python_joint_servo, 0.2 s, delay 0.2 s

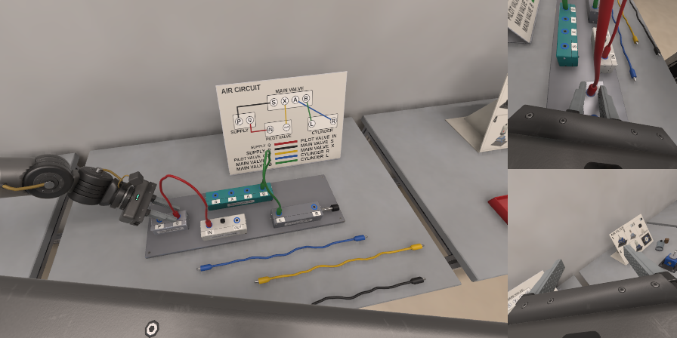R joints 28 139 -40 144 0 -37 -46, 422 -534 504, 93 -29 -21, -30 -95 -5, 110. L joints 78 69 -120 117 -20 17 -139, 364 256 74, 0 -77 -64, -100 -1 0, 23. Torso joints 790. Base. Head 5 54. Camera 123 6 656, 58 5 -81, 8 -100 0
right.servo_j([0.484, 2.422, -0.705, 2.507, -0.003, -0.654, -0.809])
right.gripper.move(0.110)
left.servo_j([1.361, 1.205, -2.098, 2.043, -0.357, 0.302, -2.422])
left.gripper.move(0.023)
torso.move(0.790)
base.move(0.000, 0.000, 0.000)
head.move(0.081, 0.949)

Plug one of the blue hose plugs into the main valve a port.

right.servo_j([0.486, 2.421, -0.707, 2.508, -0.003, -0.655, -0.811])
left.servo_j([1.373, 1.216, -2.095, 2.044, -0.371, 0.314, -2.422])
left.gripper.move(0.034)
